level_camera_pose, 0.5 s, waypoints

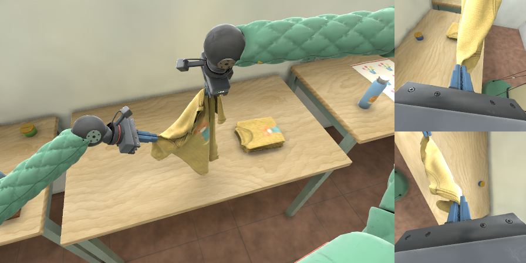R 32 444 532, -12 90 41, -26 -43 87, 3. L -151 614 487, 72 60 35, 34 14 -93, 2. Base. Camera 1725, 0 77 64, 100 0 0
R508611383488590541474457587003 L462654372572560535534514407002 B500500500

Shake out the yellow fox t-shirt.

R508609383488590541475457587000 L474664376589533531531504405005
